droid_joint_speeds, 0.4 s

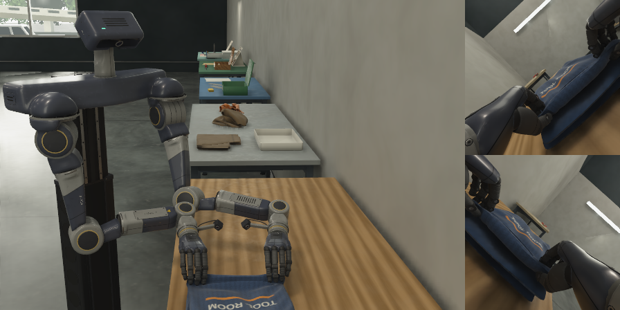R joints -51 14 -11 74 -67 -99 91, 431 -24 858, 41 -38 -83, 69 -47 55, 4, tips 16 40 123, 22 60 126, 4 58 125, -13 55 122, -28 55 109. L joints -11 29 39 60 54 -79 -98, 584 110 860, 34 -45 -83, -38 74 -56, 1, tips 25 -43 123, 20 -62 126, 4 -56 125, -13 -52 122, -27 -54 109. Torso joints 634. Base. Camera 1230 -916 1572, -59 76 -28, 79 61 1

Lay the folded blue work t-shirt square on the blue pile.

[0.00, 0.00, 0.00, 0.03, 0.00, -0.01, -0.02, 0.81, -0.007, -0.083, 0.025, 0.002, 0.050, 0.011, -0.001, 0.033, 0.006, -0.001, 0.028, 0.000, 0.000, 0.025, 0.000, 0.00, -0.01, 0.00, 0.03, 0.00, -0.02, 0.02, 0.82, -0.014, 0.087, 0.023, 0.001, -0.047, 0.012, -0.002, -0.039, 0.006, 0.000, -0.031, -0.001, 0.001, -0.025, 0.000, 0.000, 0.000, 0.000, 0.000]
